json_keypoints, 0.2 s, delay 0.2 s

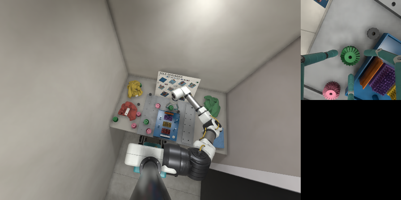R 507 -140 850, -1 0 -100, -100 6 1, 70, tips 0 -42 199, 36 21 200, -36 21 199. Base. Camera 34 2 2031, 40 7 -92, 16 -99 0
{"arm": {"points": [507.5, -139.9, 969.7, 551.9, -143.0, 849.4, 461.7, -137.1, 849.9], "thumb": [0.0, -41.5, 199.4], "index": [36.0, 20.8, 199.8], "middle": [-35.9, 21.0, 199.4]}, "base": [0.0, 0.0, 0.000]}

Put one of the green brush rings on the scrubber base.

{"arm": {"points": [509.6, -140.6, 937.7, 554.1, -143.5, 817.6, 464.4, -137.7, 817.9], "thumb": [0.0, -41.8, 199.5], "index": [35.8, 20.5, 199.7], "middle": [-35.7, 20.9, 199.4]}, "base": [0.0, -0.2, 0.000]}
